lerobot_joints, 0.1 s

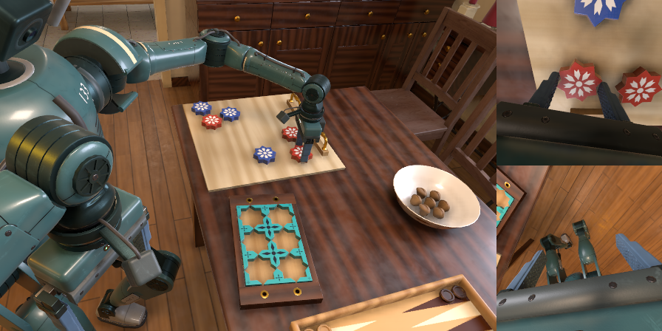R joints 114 55 -78 125 -60 107 -94, 310 -201 290, 0 0 -100, -18 -98 0, 110. L joints 75 62 -82 74 85 -83 -148, 504 451 36, 0 0 -100, -34 94 0, 62. Torso joints 304. Base. Camera 495 -372 701, -13 72 -68, 97 25 8
{"right_j1.pos": 114.0, "right_j2.pos": 55.5, "right_j3.pos": -78.0, "right_j4.pos": 125.2, "right_j5.pos": -59.5, "right_j6.pos": 106.7, "right_j7.pos": -93.8, "right_grip.pos": 100, "left_j1.pos": 75.1, "left_j2.pos": 62.0, "left_j3.pos": -81.8, "left_j4.pos": 74.3, "left_j5.pos": 84.5, "left_j6.pos": -83.2, "left_j7.pos": -148.0, "left_grip.pos": 57, "t1.pos": 304.5, "forward.pos": 0.0, "left.pos": 0.0, "turn_left.pos": 0.0}

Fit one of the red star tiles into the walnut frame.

{"right_j1.pos": 114.0, "right_j2.pos": 55.5, "right_j3.pos": -78.0, "right_j4.pos": 125.2, "right_j5.pos": -59.5, "right_j6.pos": 106.7, "right_j7.pos": -93.8, "right_grip.pos": 100, "left_j1.pos": 76.6, "left_j2.pos": 62.2, "left_j3.pos": -81.0, "left_j4.pos": 75.5, "left_j5.pos": 84.6, "left_j6.pos": -85.3, "left_j7.pos": -147.1, "left_grip.pos": 50, "t1.pos": 304.5, "forward.pos": -0.1, "left.pos": 0.0, "turn_left.pos": 0.0}
